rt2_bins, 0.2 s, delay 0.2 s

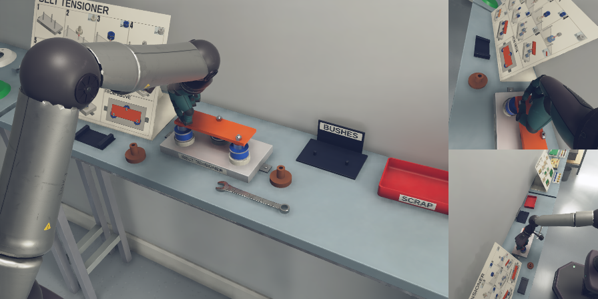R 622 77 960, -1 -1 -100, 56 83 -1, 2, tips 18 34 106, 18 58 108, 7 43 70, -10 40 63, -21 39 56. Base. Camera -100 -523 1641, 64 43 -64, 52 -85 -6

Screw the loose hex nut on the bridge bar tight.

0 127 128 127 128 128 70 255 128 128 128 128 128 128 128 128 126 128 128 127 128 128 127 128 128 128
